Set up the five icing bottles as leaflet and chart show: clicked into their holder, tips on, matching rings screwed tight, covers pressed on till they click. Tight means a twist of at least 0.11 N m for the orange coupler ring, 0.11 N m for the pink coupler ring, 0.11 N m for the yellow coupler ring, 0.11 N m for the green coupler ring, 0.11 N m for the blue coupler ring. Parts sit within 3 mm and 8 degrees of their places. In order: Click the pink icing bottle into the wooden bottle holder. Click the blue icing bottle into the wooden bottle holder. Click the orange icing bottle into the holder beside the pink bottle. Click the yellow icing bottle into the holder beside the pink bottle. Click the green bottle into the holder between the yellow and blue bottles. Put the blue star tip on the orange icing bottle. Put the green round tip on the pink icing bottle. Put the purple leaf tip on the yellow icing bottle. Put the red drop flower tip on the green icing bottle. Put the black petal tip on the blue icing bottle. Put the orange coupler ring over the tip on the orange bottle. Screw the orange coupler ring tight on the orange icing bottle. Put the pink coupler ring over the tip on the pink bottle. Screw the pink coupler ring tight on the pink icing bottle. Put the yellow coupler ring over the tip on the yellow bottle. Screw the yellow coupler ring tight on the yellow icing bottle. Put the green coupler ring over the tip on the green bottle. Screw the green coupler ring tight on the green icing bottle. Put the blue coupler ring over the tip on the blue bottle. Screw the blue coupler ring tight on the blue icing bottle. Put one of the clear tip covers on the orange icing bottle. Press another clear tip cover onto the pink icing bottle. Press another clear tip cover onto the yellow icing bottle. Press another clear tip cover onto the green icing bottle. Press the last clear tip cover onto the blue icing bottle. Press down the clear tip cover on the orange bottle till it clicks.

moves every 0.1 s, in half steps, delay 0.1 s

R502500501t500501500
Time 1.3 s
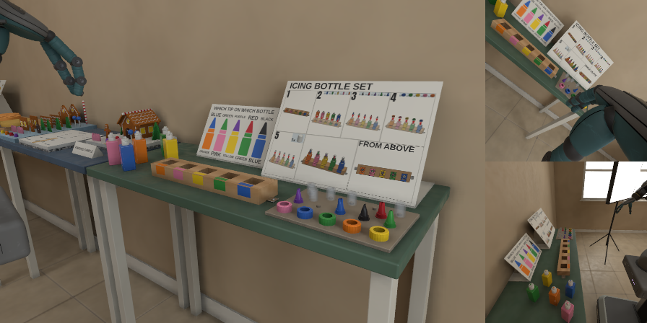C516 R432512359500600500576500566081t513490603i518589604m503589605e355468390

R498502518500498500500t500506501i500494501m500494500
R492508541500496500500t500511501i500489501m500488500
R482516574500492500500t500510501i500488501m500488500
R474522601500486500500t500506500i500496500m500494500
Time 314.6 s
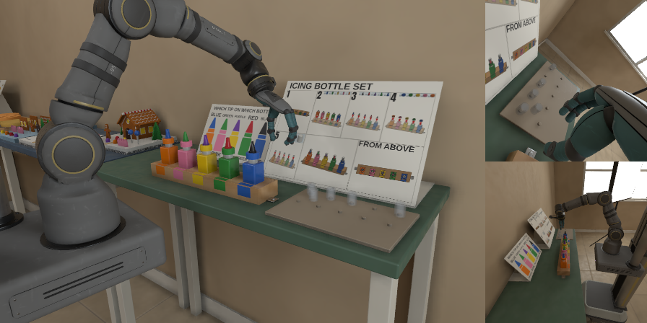C516 R520552450499600500570500428041t513513604i520566606m505565605e446483416

R567586489501398498500e519500467
R564588490503400499500
R557580490503412499500
R547566490503430499500
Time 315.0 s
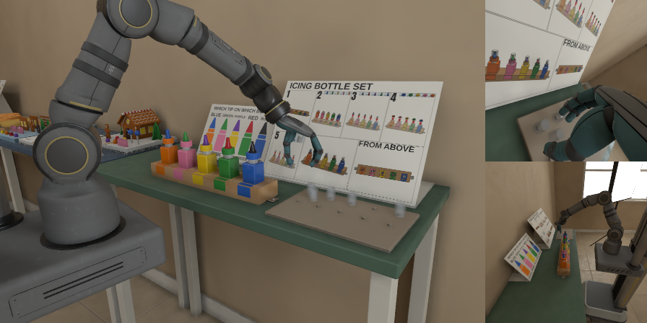C516 R531564449499600499596500473041t513513604i520566606m505565605e449483411

R530542494503458499500
R515520495503480499500
hold
R500502500
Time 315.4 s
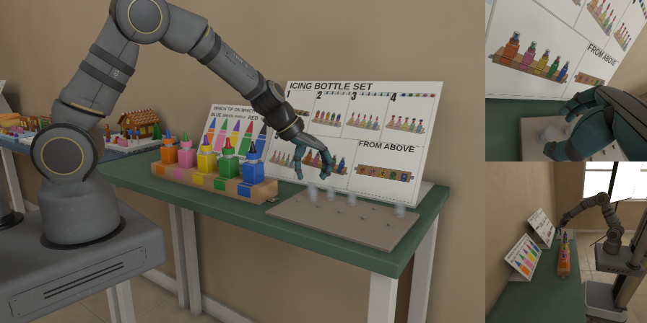C516 R537573448500600500600500505041t513513604i520566606m505565605e454485408

hold
R502504501500500500500
R501514498
R501530498t500503500i500496500m500497500
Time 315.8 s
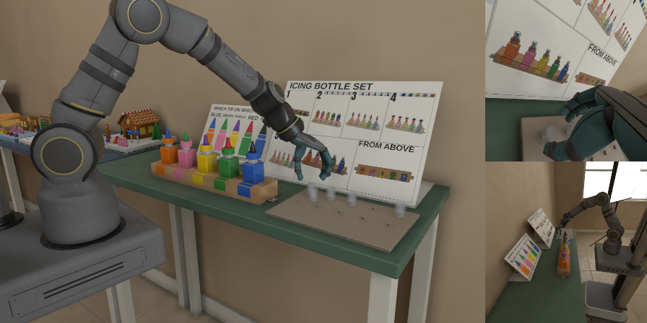C516 R537574448500600500600500506041t513513604i520566606m505565605e455485408

R501540498t500505500i500494500m500495500
R503542499t500507500i500492500m500493500
R503530499t500511500i500491500m500489500
Rt500510500m500495500
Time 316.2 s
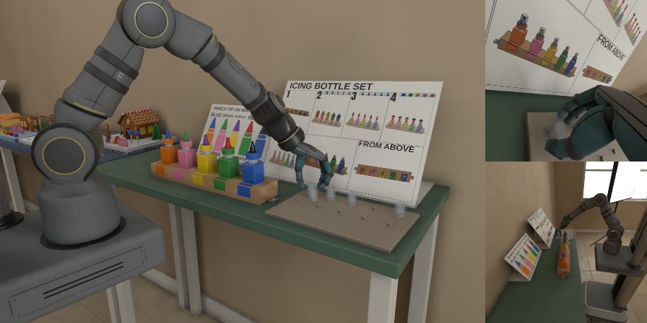C516 R537580448500600500600500506029t513518605i520559606m505560605e457487410

Rt500504500i500494500m500495500
Rt500503500m500497500
Rt500504499i499496499m500497499
Rt501510497i499495498m500496498
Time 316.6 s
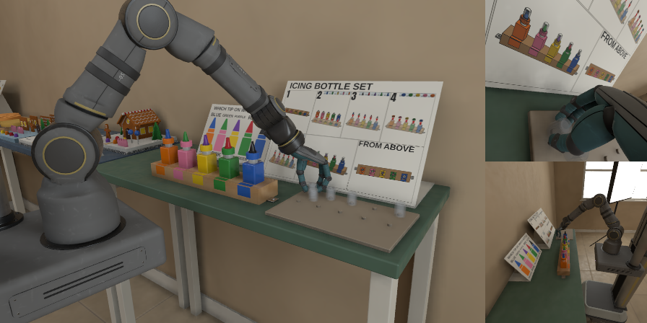C516 R537581448500600500600500506017t513524605i520553606m505554606e457487411

Rt501511496i499495498m500496498
R500496500t501512496i499493498m500494498
R499474502
R492450504
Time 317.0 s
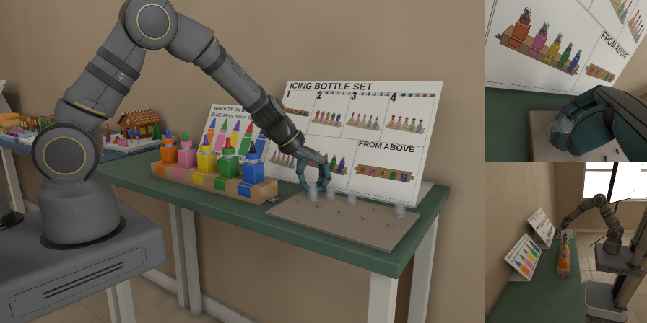C516 R537581448500600500600500506015t513526604i520552605m506553605e457487411

R470426516
R446414531
R423412545
R414416551t501513496i499493498m499493497
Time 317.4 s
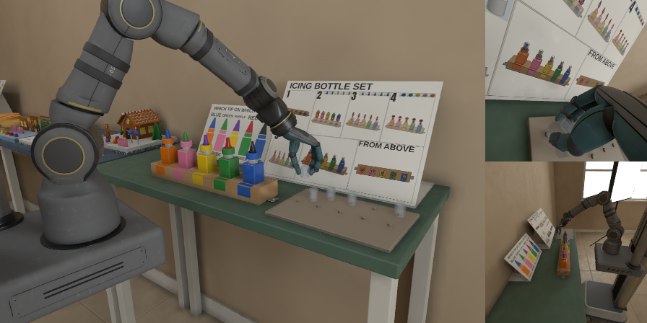C516 R531569451500600500600500505015t513526604i520552605m506553605e451483408

R406420555t501515495i499492497m499492497
R403422556
R399430558
R394442559
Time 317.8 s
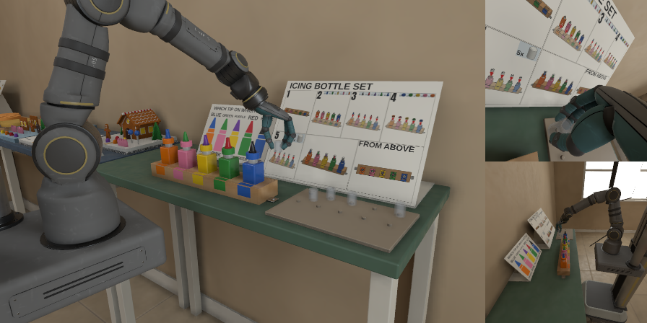C516 R515555460500600500600500506014t513526604i520551605m505553605e438477407

R390454564500496500500
R387464567499488502500
R387474567499466502500
R385484565499440502500
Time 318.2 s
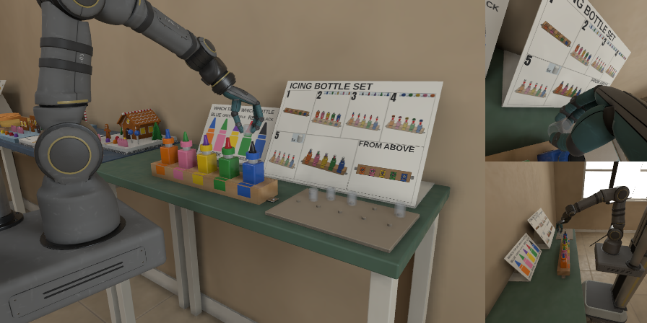C516 R496547471501600500600499509014t513526604i520551605m505553605e428475406

R385490565499416502500
R387492567500402500500
R389494566500396500500
R389496566502394501500
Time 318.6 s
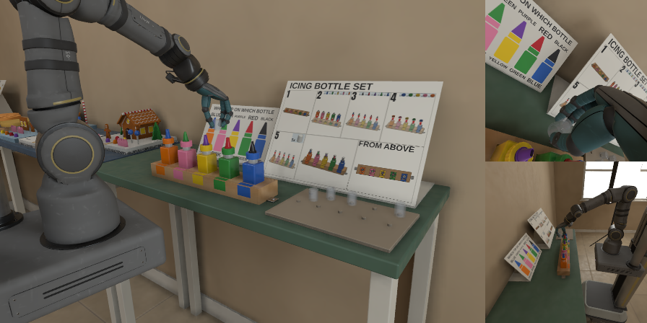C516 R476545483501600499584500555014t513526604i520551605m505553605e419474402

R389498566501392503500
R389500566501392503500
R391502567502394501500
R392504565502398501500
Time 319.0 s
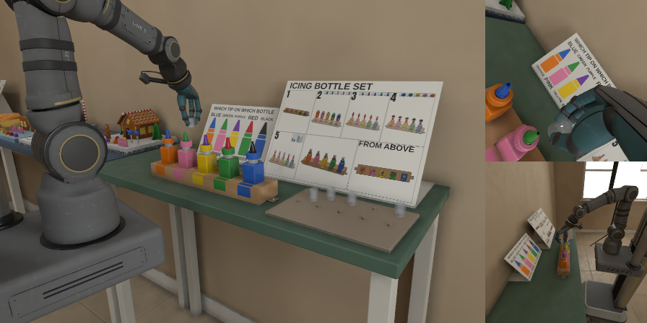C516 R457545494500600499535501594014t513526604i520551605m505553605e418474400

R407506558502414501500
R426508547502436501500
R455506528502462501500
hold
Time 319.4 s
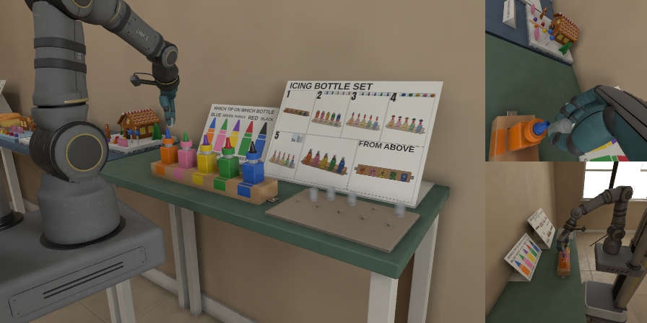C516 R441546503501600499488501599014t513526604i520551605m505553605e423475406

hold
R502498501501500503500
hold
hold
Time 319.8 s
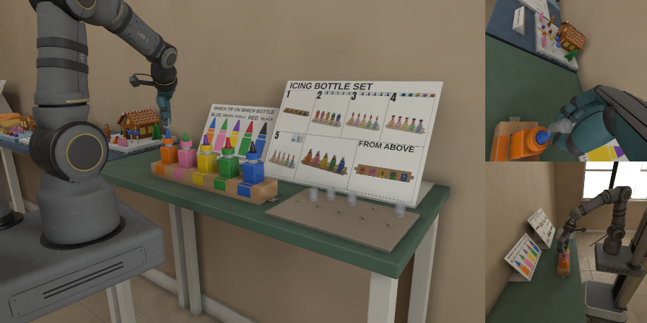C516 R439546504500600500484500599014t513526604i520551605m505553605e424475408

R504510498
R503518495
R503526495
R502526497
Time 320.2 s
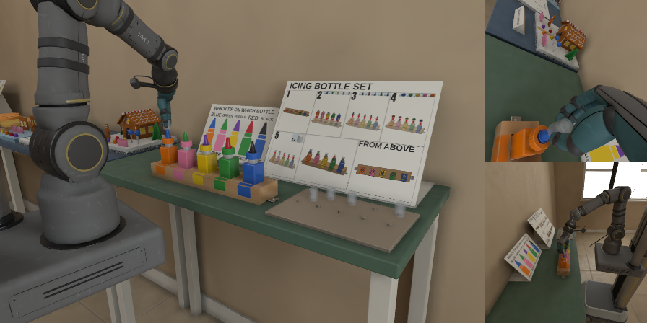C516 R439548504500600500484500599014t513526604i520551605m505553605e424475408

R501526498
R501524498
R503518499
R503514499
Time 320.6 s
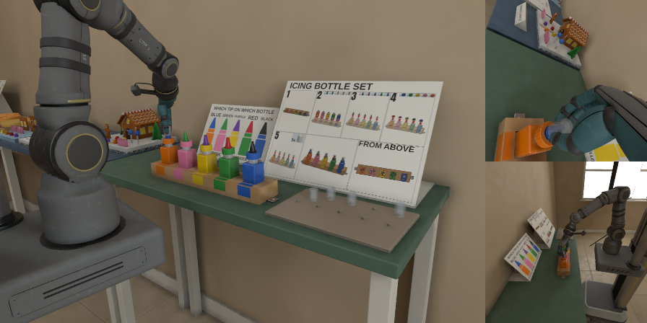C516 R439553503500600500484500599014t513526604i520551605m505553605e425475409

R502510501
R500510500
hold
hold
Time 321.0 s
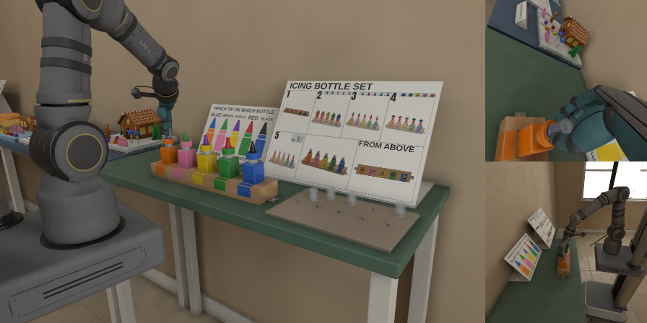C516 R439554504500600500484500599013t513526604i520551605m505553605e426476410

hold
R503508499
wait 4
R503510499t500508498i499497499m500496498
Rt500501500i500499500m500499500
Rt500499500i500501500m500501500
R502506501t500499500i500502500m500502500
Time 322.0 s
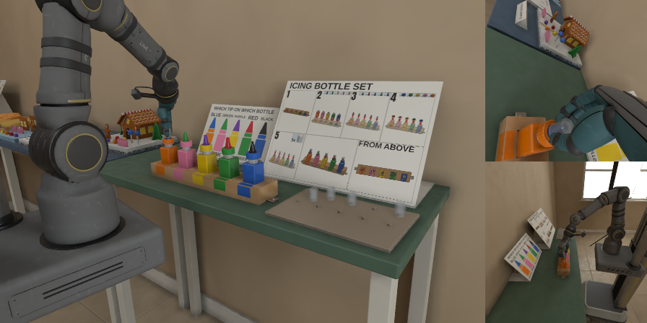C516 R439554503500600500484500599015t513525604i520551605m505553604e426476410

R502500501t500498500i500503500m500502500
R503492499t500498500i500503500m500503500
R504472498500498500500t500491500i500510500m500509500
R509450494t500491500i500511500m500510500
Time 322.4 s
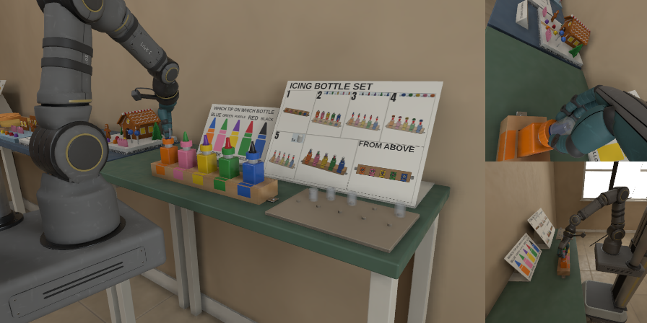C516 R439555504500600500484500599020t513523604i520554605m505555605e426476410

R533444479500496500500t500492500
R562450460500492500500
R589470441500490500500
R603486431500490500500
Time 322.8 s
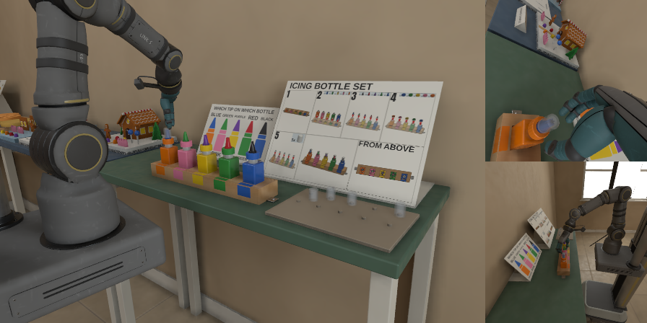C516 R444547501500600500482500598038t513514604i520565605m505565605e424475407

R611496427499490502500
R612500425499490502500
R613502426500490500500
R612502425500490500500
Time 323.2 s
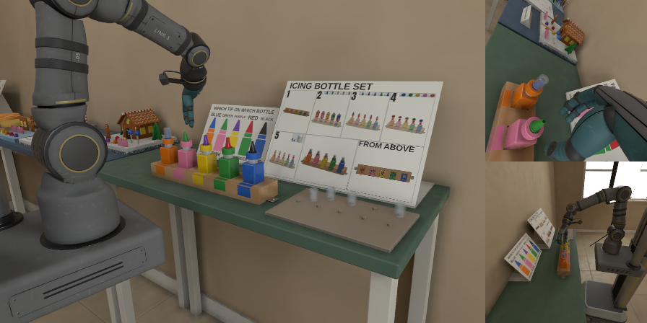C516 R462545489500600500476500597040t513513604i520565605m505565605e426475405

R611502427500490500500
R611502427498490499500
R611502427498490499500
R612502425498490499500
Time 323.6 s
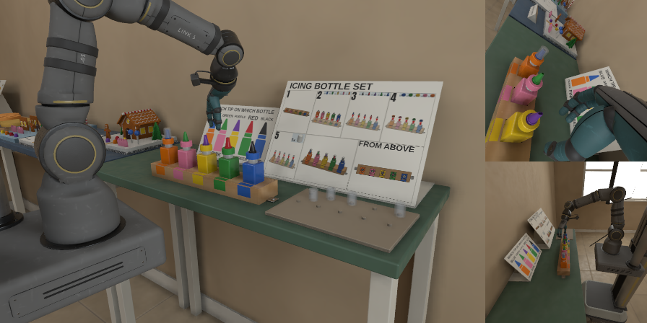C516 R478545478500600500470499596040t513513604i520565605m505565605e432476407

R612502425500490500500
R611504427500490500500
R611504427500490500500
R609508428498490499500
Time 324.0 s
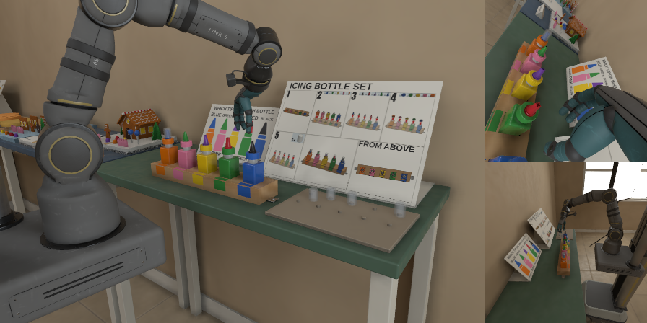C516 R500546464500600500464500593040t513513604i520565605m505565605e443480409

R603528431498490499500
R595550436500490500500
R586576442500490500500
R577588448500492500500
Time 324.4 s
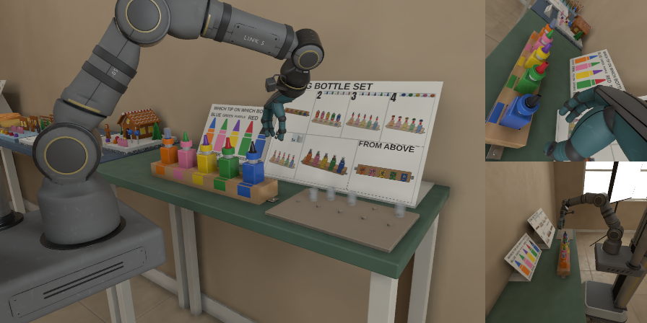C516 R518550452500600500458500591040t513513604i520565605m505565605e458487410

R572596452498492499500
R569596454500492500500
R559584462501492498500
R544568469501494498500
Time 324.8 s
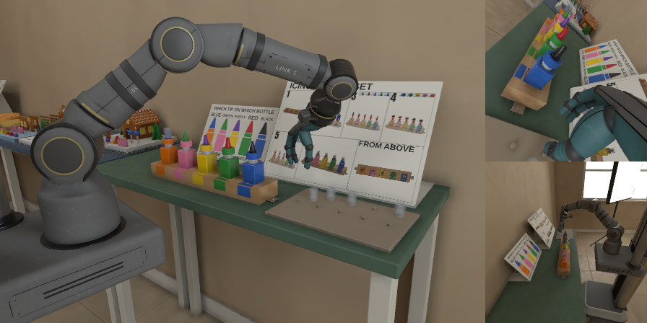C516 R531565443499600500453500588040t513513604i520565605m505565605e471500409

R525540483
R513520492
hold
hold
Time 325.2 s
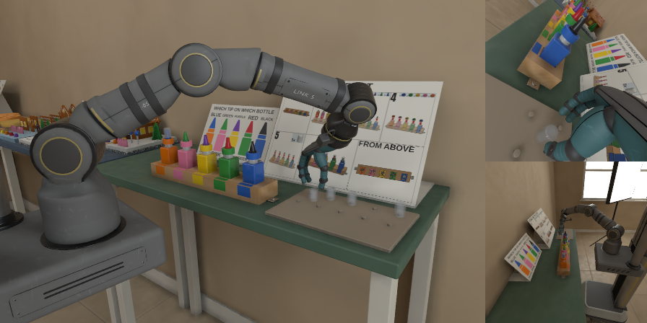C516 R536574439500600500451500587040t513513604i520565605m505565605e477509408

hold
R499510502
R497522501t500503500i500498500m501498500
R497534501t500505500i500496500m501496500
R497534501
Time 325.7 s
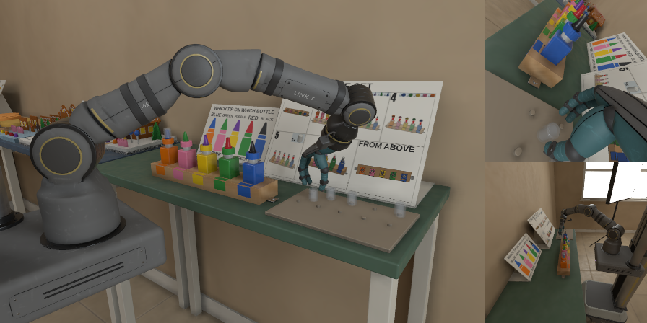C516 R537576439500600500451500587039t513514604i520565605m505565605e477510408

R497524501t500504500i500496500m500496500
Rt500504500i500496500m500496500
R500502500t500502500i499499500m500499500
Rt500507499i499497500m500497500
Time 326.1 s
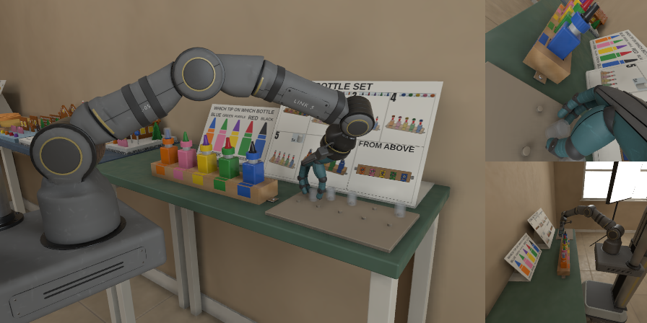C516 R536581439500600500451500587029t513519604i520560605m506560605e478511408

Rt500503500i500497500m500496500
Rt500503500i500496500
Rt500502500i500496500m500496500
Rt499503500i500496500m500496500
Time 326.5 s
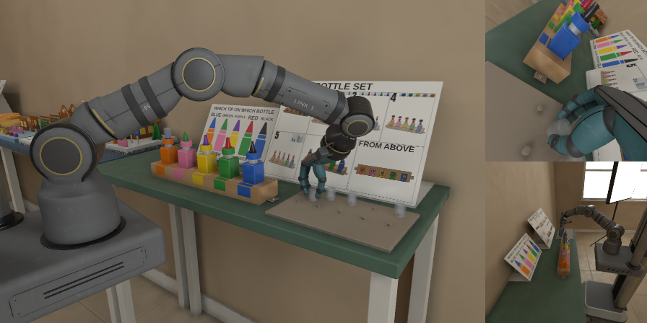C516 R536581439500600500451500587021t513523604i520557605m506557605e478511408

Ri500496500
Rt500501500i500501500m499500500
Rt501507498i500498499m499497499
Rt502514495i499495498m499495497
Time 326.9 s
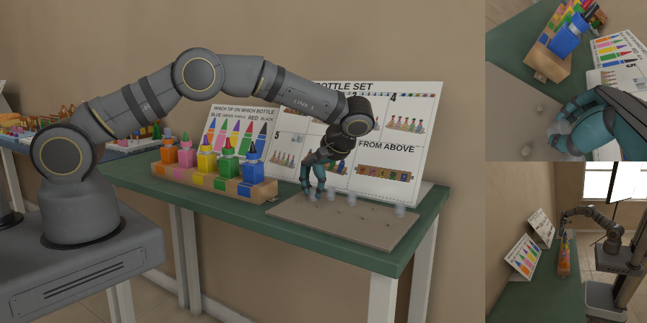C516 R536581439500600500451500587017t513524604i520553605m506554605e478511408

Rt502514495i499494498m500493497
Rt501513496i499493498m500492497
hold
R499496502
